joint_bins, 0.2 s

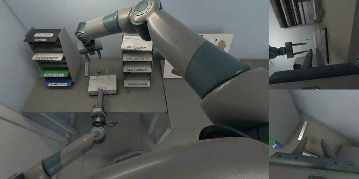R joints 91 -2 -120 54 -91 53 -122, 817 34 142, 37 2 -93, 6 -100 1, 61. L joints 18 28 -73 106 -64 -59 4, 575 45 71, 98 -21 -6, -5 1 -100, 16. Torso joints 742. Base. Camera 123 -21 715, 53 -18 -83, -31 -95 0

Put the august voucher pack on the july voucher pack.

128 128 128 128 128 128 128 121 131 124 126 133 132 125 120 32 128 128 128 128
